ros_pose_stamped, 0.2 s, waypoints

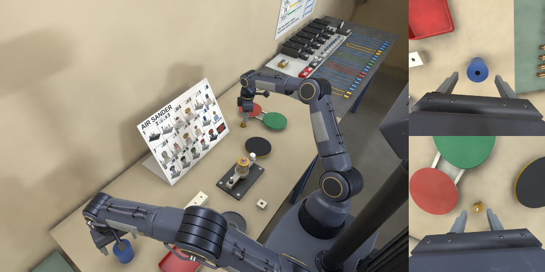R 579 -404 62, 0 0 -100, -65 76 0, 46. L 534 409 101, 0 0 -100, 30 96 0, 86. Base. Camera 89 508 969, 44 -54 -72, -77 -63 -1
right_pose: {position: {x: 0.5791, y: -0.4037, z: 0.0623}, orientation: {x: 0.345, y: -0.939, z: 0.002, w: 0.000}}
right_gripper: {position: 0.0462}
left_pose: {position: {x: 0.5343, y: 0.4088, z: 0.1006}, orientation: {x: 0.149, y: 0.989, z: 0.000, w: 0.002}}
left_gripper: {position: 0.0861}
base: {forward: 0.0000, left: 0.0000, turn_left: 0.000}

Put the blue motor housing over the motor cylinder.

right_pose: {position: {x: 0.5791, y: -0.4037, z: 0.0622}, orientation: {x: 0.345, y: -0.939, z: 0.001, w: 0.000}}
left_pose: {position: {x: 0.5340, y: 0.4092, z: 0.1008}, orientation: {x: 0.149, y: 0.989, z: -0.001, w: 0.002}}
left_gripper: {position: 0.0801}
